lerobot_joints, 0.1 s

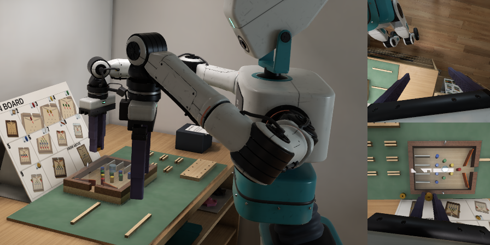R joints 90 49 -89 70 -90 91 -130, 554 -372 102, 0 0 -100, 49 87 0, 24. L joints 122 72 -90 110 -69 115 -137, 359 361 289, 0 0 -100, 0 100 0, 128. Torso joints 331. Base. Camera 280 1494 733, 0 -96 -27, -100 -2 7
{"right_j1.pos": 89.9, "right_j2.pos": 49.1, "right_j3.pos": -88.7, "right_j4.pos": 70.2, "right_j5.pos": -90.3, "right_j6.pos": 91.3, "right_j7.pos": -129.8, "right_grip.pos": 19, "left_j1.pos": 122.1, "left_j2.pos": 72.0, "left_j3.pos": -90.2, "left_j4.pos": 109.9, "left_j5.pos": -69.0, "left_j6.pos": 114.6, "left_j7.pos": -137.4, "left_grip.pos": 100, "t1.pos": 330.5, "forward.pos": 0.0, "left.pos": 0.0, "turn_left.pos": 0.0}

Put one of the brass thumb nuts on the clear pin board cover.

{"right_j1.pos": 90.7, "right_j2.pos": 44.6, "right_j3.pos": -90.7, "right_j4.pos": 68.9, "right_j5.pos": -89.1, "right_j6.pos": 89.7, "right_j7.pos": -144.6, "right_grip.pos": 0, "left_j1.pos": 122.2, "left_j2.pos": 72.0, "left_j3.pos": -90.2, "left_j4.pos": 109.9, "left_j5.pos": -69.0, "left_j6.pos": 114.6, "left_j7.pos": -137.4, "left_grip.pos": 100, "t1.pos": 330.5, "forward.pos": -0.2, "left.pos": 0.0, "turn_left.pos": 0.0}
